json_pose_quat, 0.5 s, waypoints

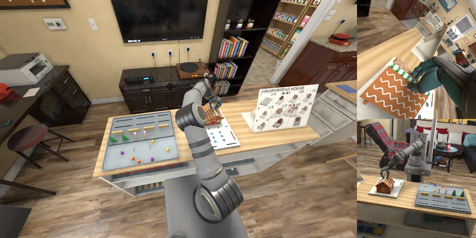R 558 -192 990, 1 0 -100, -7 -100 0, 19, tips 12 23 105, 20 55 105, 6 56 105. Base. Camera 17 145 1555, 64 -11 -76, -17 -98 0
{"arm": {"position": [0.558, -0.192, 0.990], "rotation": [0.002, 0.999, -0.035, 0.006], "gripper": 0.019, "thumb": [0.012, 0.023, 0.105], "index": [0.020, 0.055, 0.105], "middle": [0.006, 0.056, 0.105]}, "base": [0.000, 0.000, 0.000]}

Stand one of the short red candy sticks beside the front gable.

{"arm": {"position": [0.558, -0.192, 1.018], "rotation": [-0.002, 0.999, -0.035, 0.010], "thumb": [0.012, 0.024, 0.105]}}
